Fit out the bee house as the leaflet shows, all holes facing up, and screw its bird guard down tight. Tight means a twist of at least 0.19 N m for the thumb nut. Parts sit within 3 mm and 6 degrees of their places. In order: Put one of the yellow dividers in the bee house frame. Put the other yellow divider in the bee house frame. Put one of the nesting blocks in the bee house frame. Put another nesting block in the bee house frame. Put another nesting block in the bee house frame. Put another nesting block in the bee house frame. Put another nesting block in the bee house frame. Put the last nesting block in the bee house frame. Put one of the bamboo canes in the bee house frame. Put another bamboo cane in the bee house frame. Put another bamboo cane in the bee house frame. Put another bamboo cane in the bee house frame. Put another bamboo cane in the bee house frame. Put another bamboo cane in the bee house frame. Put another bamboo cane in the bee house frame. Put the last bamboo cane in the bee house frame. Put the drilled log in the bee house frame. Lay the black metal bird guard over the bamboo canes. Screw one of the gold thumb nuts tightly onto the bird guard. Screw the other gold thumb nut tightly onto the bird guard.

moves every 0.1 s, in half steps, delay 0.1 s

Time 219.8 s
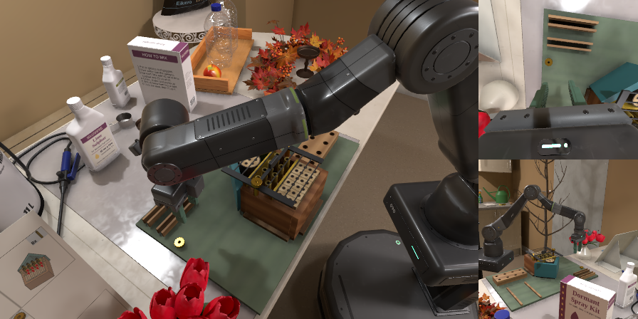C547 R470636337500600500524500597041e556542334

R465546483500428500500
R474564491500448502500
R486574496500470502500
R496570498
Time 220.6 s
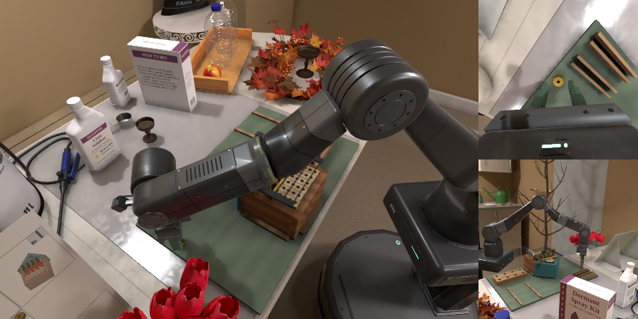C547 R464658334500600500483500598041e546555332

hold
hold
hold
R502510502
R504522502
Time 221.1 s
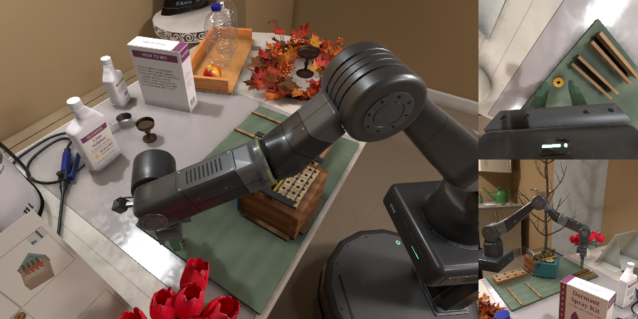C547 R464658334500600500482500598041e546556332

R502528500
R502524500
R502514500
hold
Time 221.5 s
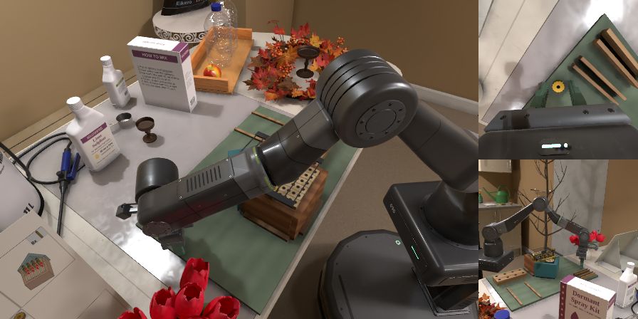C547 R464664335500600500482500598041e544558331

hold
R502498500500500500460
hold
hold
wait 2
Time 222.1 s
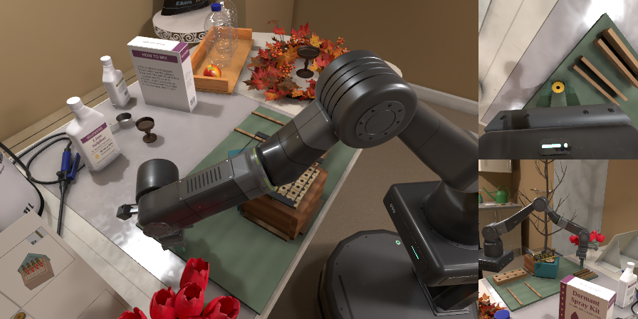C547 R464664334500600500482500598024e544559331

hold
R500494500
R500484500
R502464502
R502442502
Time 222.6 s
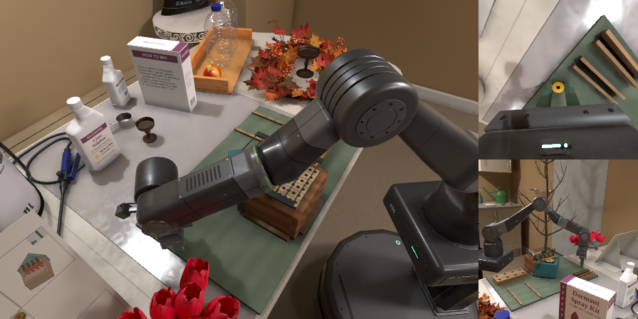C547 R464661335500600500482500598024e545557332

R502432502
R502432500
R502450500
R502476500
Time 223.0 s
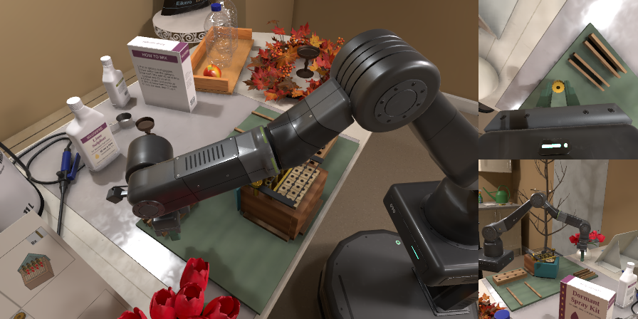C547 R464648335500600500482500598024e548552332

hold
hold
hold
R508468506500494500500
R517438515500482500500
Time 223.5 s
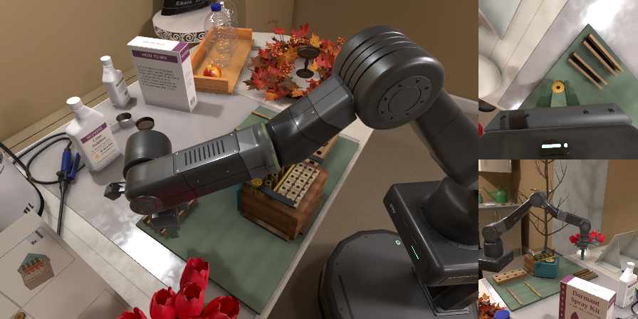C547 R464647335500600500482500598024e549551332

R539424531498458502500
R562432546500436500500
R574446555500422500500
R578464559500416498500
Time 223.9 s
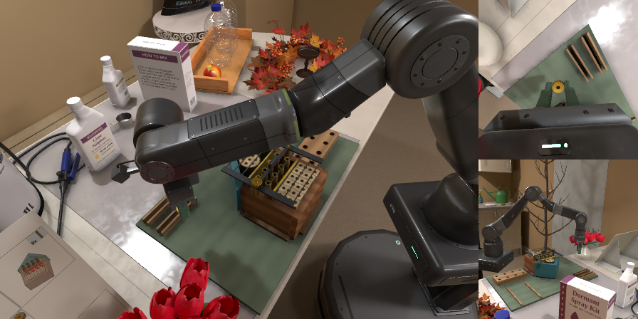C547 R472633341499600500454500589024e558540336

R580474561500414498500
R580478561502414500500
R580478559502414500500
R580478559500414500500
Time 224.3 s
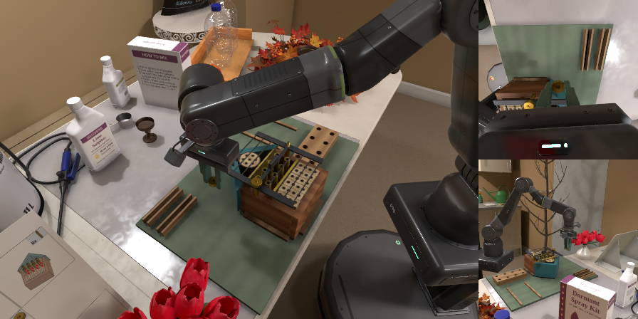C547 R489627353500600500410500544024e572527343

R580478559500414500500
R580480559500414500500
R578478561502414498500
R578478561502416498500
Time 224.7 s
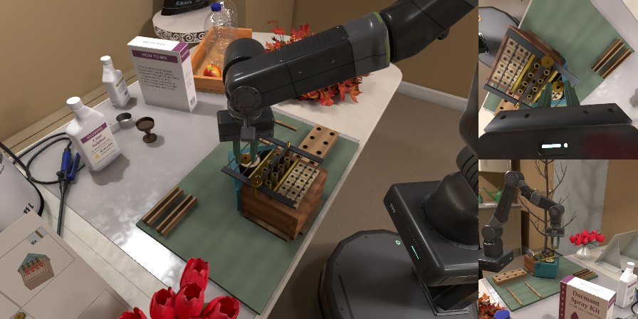C547 R509622368499600499404499472024e589517349

R580478559500416500500
R578478557500416500500
R568480550502426500500
R557486542502440500500
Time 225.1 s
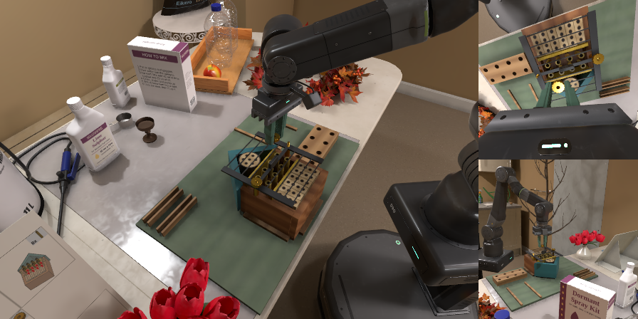C547 R526618380500600500439499421024e602512352

R537494525500460498500
R520500513500478498500
R508510504
R504516502
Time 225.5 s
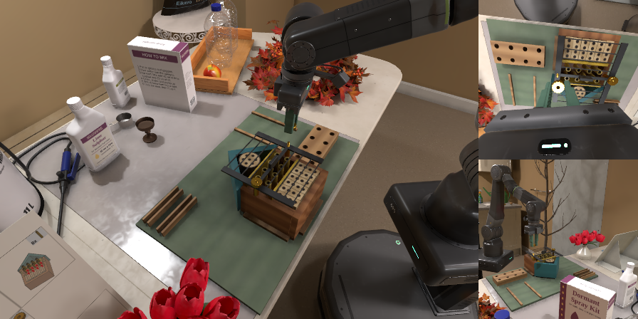C547 R533617385500600500461500408024e605512353

R502512500
hold
hold
hold
hold
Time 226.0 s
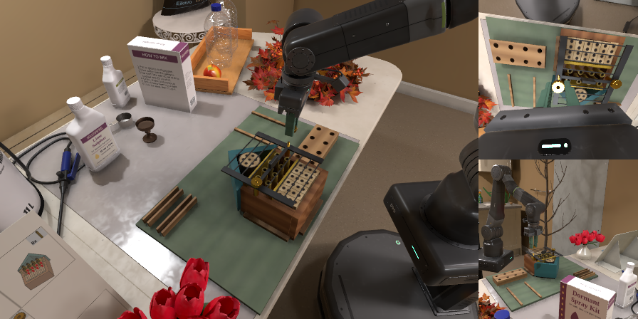C547 R533619385500600500461500408024e605512353

R500500498
hold
R500498498
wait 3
R502512500
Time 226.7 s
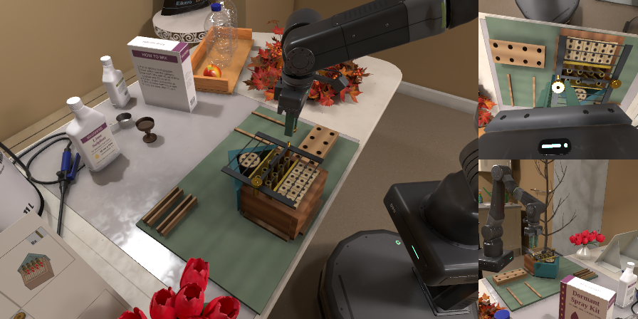C547 R533619385500600500461500408024e605512353

R500526500
R500534500
R500536500
R500530500
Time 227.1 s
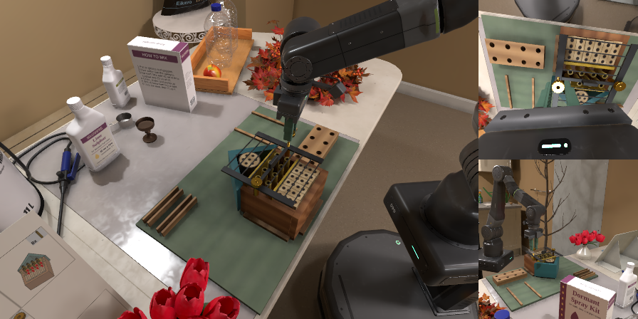C547 R532624385500600500461500408024e602513354

R500518500
R502510498
R502504498
R502502498
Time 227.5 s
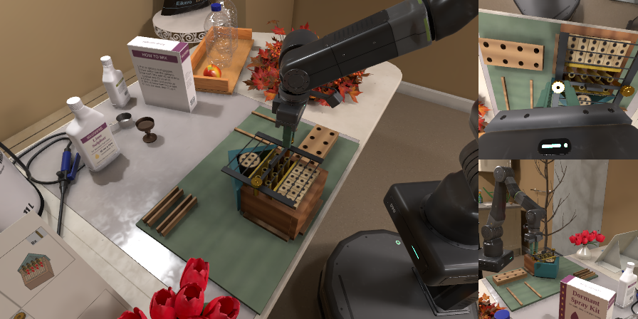C547 R532629385500600500461500408024e599514354

hold
hold
hold
R502506500
R502512500500508500500
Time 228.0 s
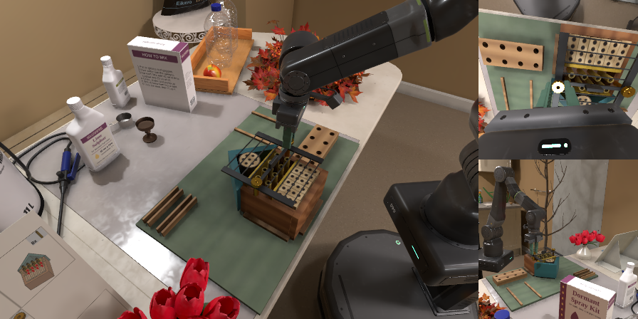C547 R532629385500600500461500408024e598514354

R502510498500546500500
R502504498500588502500
R502502498500608500500
R502502498500612500500
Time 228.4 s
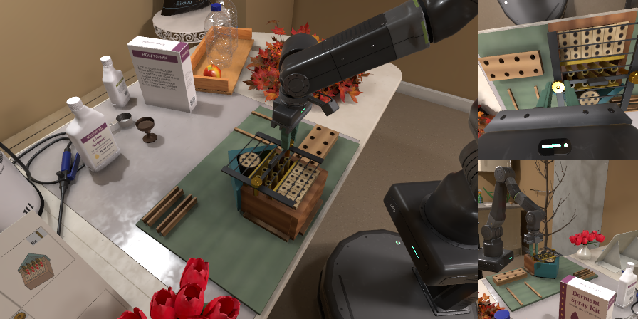C547 R532631385500600500433500426024e598514355

R502502498500612500500
R502502498500614500500
R500502498500614500500
R500502498500612500500
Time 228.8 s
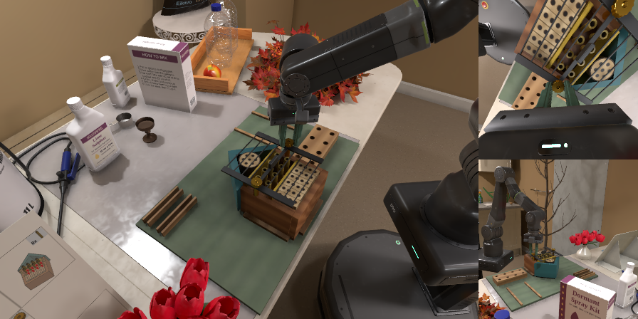C547 R532631385500600500400500501024e598514355

R500502498500612500500
R500502498500614500500
R500502498500614500500
R500502498500612500500
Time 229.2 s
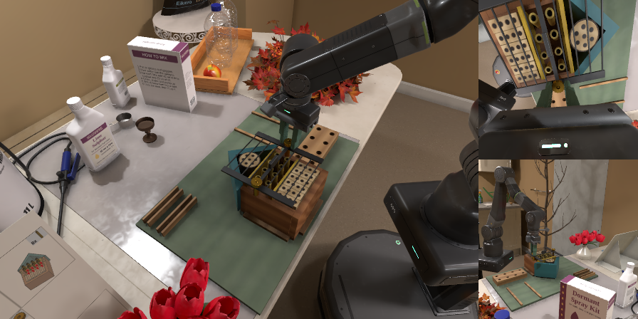C547 R533631385500600500435500576024e598514355

R500502498500612500500
R500502498500612500500
R500502498500614500500
R500502498500614500500
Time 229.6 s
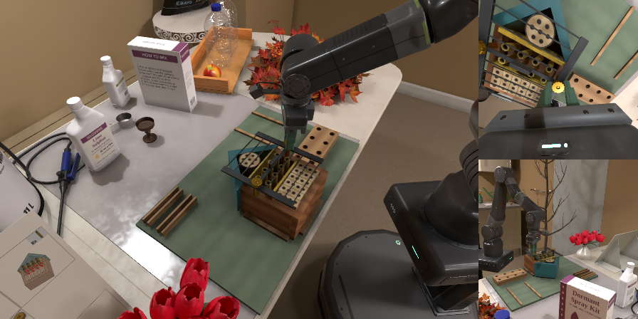C547 R533631385500600500513500599024e598514355

R500500498500612500500
R500500498500612500500
R500500498500614500500
R500500500500612500500
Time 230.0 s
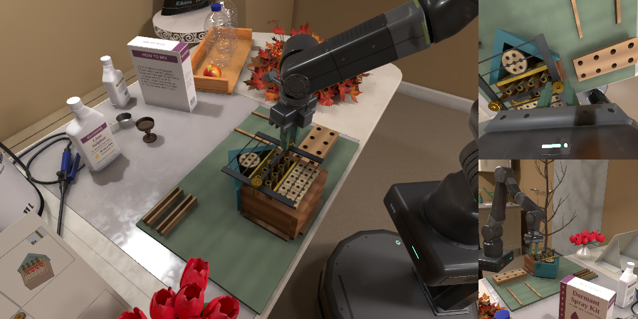C547 R533631385500600500583500556024e598514355

R500500500500612500500
R500502500500612500500
R500502500500612500500
R500500500500612500500
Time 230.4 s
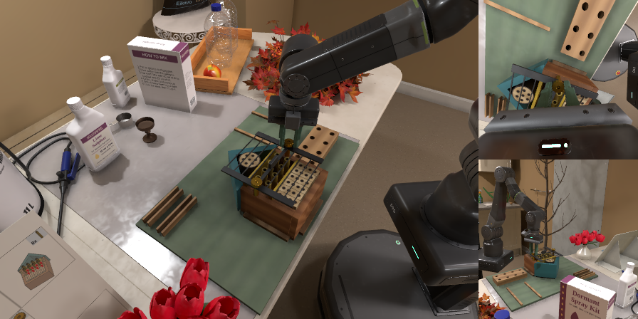C547 R532631385500600500594500465024e598514355

R500500500500612500500
R500500500500610500500
R502500500500610500500
R502500500500604500500
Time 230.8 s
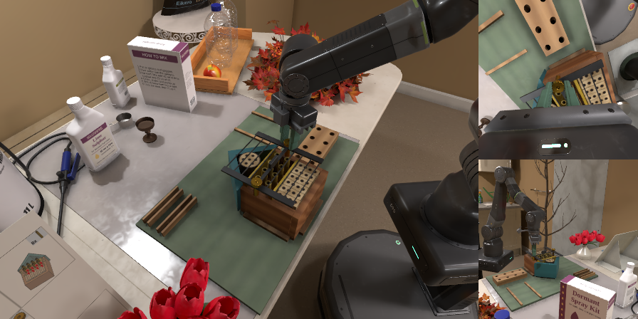C547 R532631385500600500536500407024e598514355

R502500500500566500500
hold
hold
R502500498500500500500
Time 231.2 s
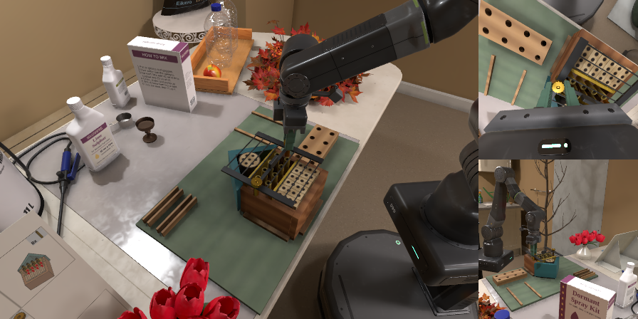C547 R532631385500600500497500400024e598514355

hold
R502500498500500500515
R502500498500500500511
hold
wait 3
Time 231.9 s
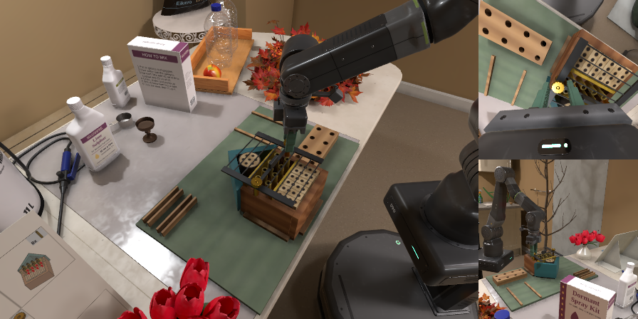C547 R532631385500600500497500400035e598514355

R500498500500492500500
R502498500500454500500
R502498500500412500500
R502498500500392500500
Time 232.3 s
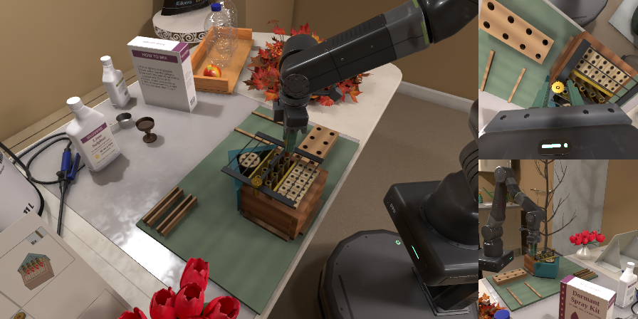C547 R532631385500600500512500401035e598514355

R502500500500388500500
R502500498500388500500
R502498498500388500500
R502498500500388500500
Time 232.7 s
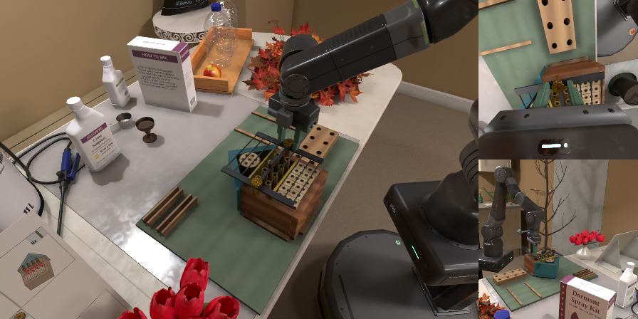C547 R532631385500600500581500442035e598514355

R502498500500388500500
R500500500500388500500
R500500500500388500500
R502500500500390500500
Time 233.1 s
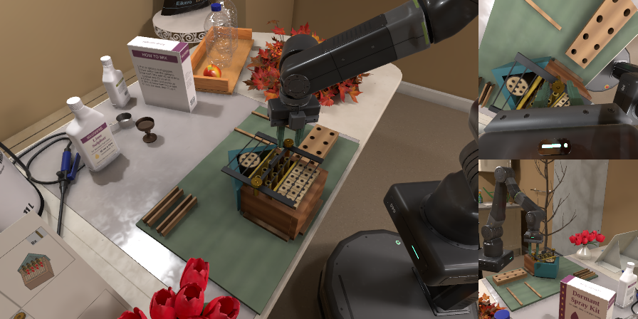C547 R532631385500600500597500523035e598514355

R502498498500390500500
R502498498500388500500
R502498500500388500500
R502498500500388500500
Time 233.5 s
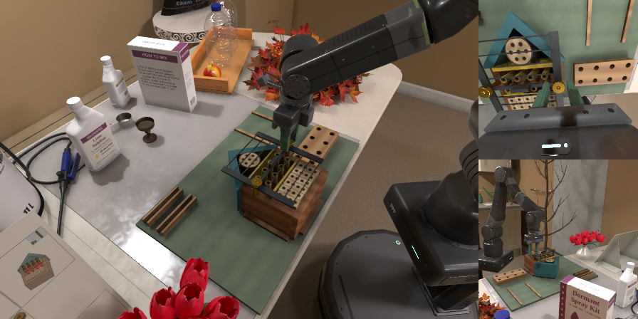C547 R533631385500600500538500592035e598514355

R502498500500388500500
R500500498500388500500
R500500498500388500500
R500498498500388500500
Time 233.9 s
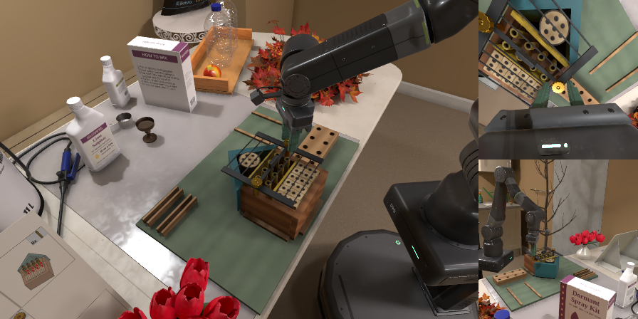C547 R533631385500600500466500594035e598514355

R502498500500388500500
R502500500500388500500
R502500500500390500500
R502498500500390500500
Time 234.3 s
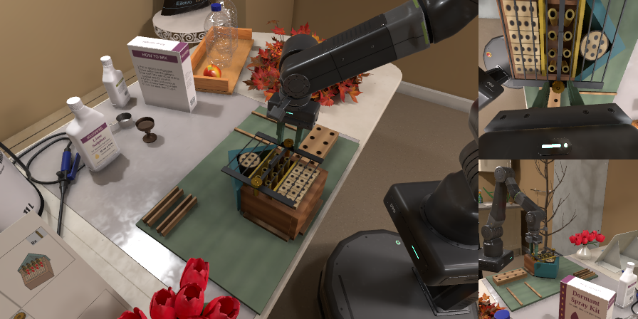C547 R532631385500600500404500527035e598514355

R502498500500388500500
R502498498500388500500
R502500498500388500500
R502500500500388502500
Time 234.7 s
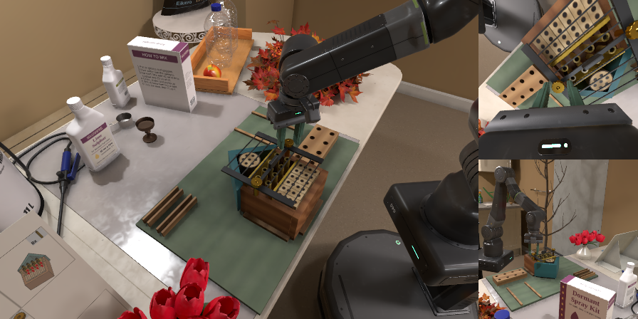C547 R532631385500600500411500455035e598514355

R502498500500396502466
R502498500500436500500
R500500498500478500500
R500500500500496500500
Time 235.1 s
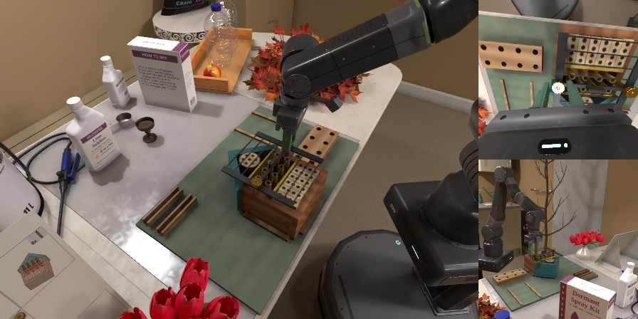C547 R533631385500600500461500408035e598514355

hold
hold
R502498498500508500500
R502498498500548500500
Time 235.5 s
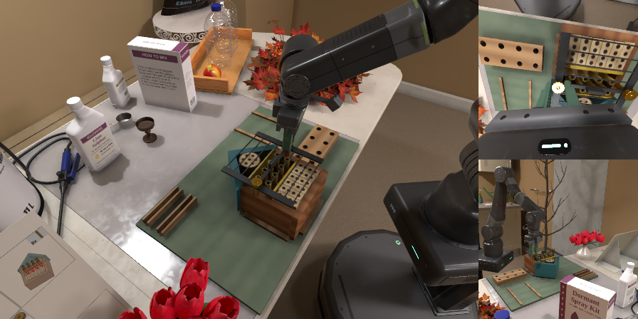C547 R532631385500600500462500407025e598514355

R502498498500590500500
R502498498500608500500
R502498498500612500500
R502498498500612500500
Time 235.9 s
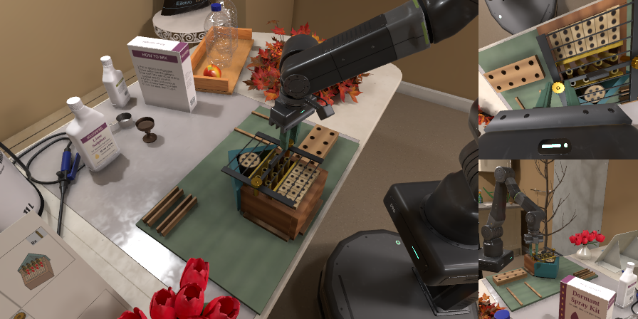C547 R532631385500600500413500450025e598514355

R502498498500612500500
R502498498500612500500
R502498498500612500500
R500498498500612500500
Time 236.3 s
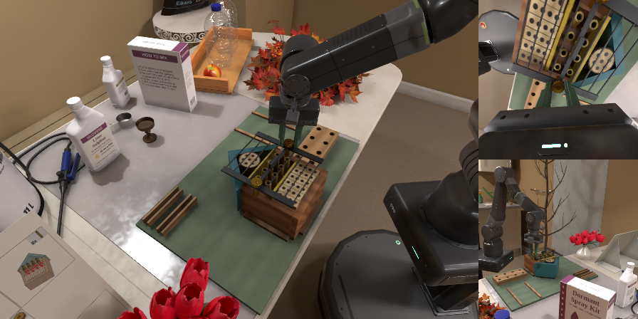C547 R532631385500600500403500522025e598514355

R500498498500612500500
R500498498500612500500
R500498498500612500500
R500498498500612500500
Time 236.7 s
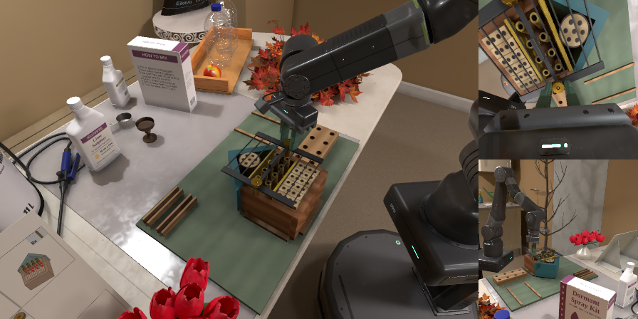C547 R533631385500600500452500588025e598514355

R502498498500612500500
R502498500500612500500
R502498500500612500500
R502498498500612500500
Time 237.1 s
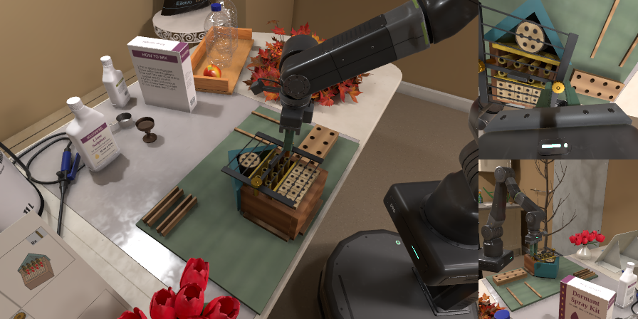C547 R533631385500600500534500594025e598514355

R502498498500612500500
R502498498500612500500
R502498498500612500500
R500498498500612500500
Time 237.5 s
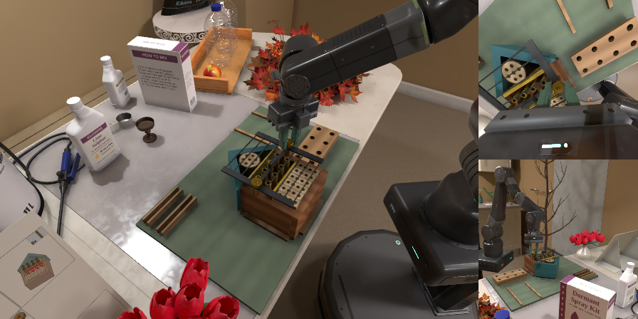C547 R532631385500600500596500527025e598514355

R500498498500612500500
R502498498500612500500
R502496498500612500500
R502496498500612500500
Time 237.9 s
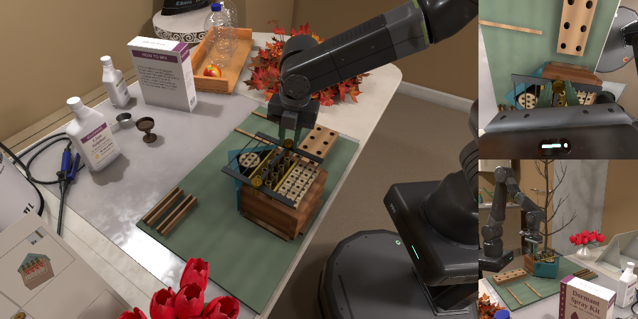C547 R532631385500600500589500455025e598514355

R502496498500612500500
R502496500500612500500
R502496500500604500500
R502496498500566500500
